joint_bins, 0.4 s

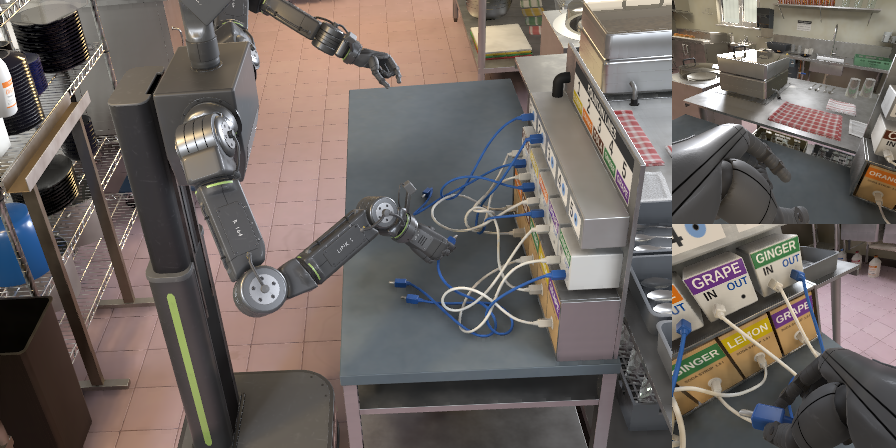R joints 16 38 -32 115 16 -63 112, 540 -159 174, 41 66 -63, 68 -68 -27, 4, tips 12 27 104, 14 50 105, 6 38 53, -8 36 47, -18 35 43. L joints 31 111 -51 133 31 -24 133, 446 364 332, 45 -54 -71, -76 -65 1, 15, tips 13 -20 104, 13 -59 105, 5 -36 63, -8 -34 55, -18 -33 50. Torso joints 815. Base. Camera 428 -1563 1178, -7 83 -55, 100 3 -9

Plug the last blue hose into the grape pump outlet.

144 108 133 113 111 95 157 0 128 128 128 128 128 128 128 128 128 128 128 128 128 128 128 128 128 128 128 128 128 128 45 128 128 128 128 128 128 128 128 128 128 128 128 128 128 128 128 128 128 128
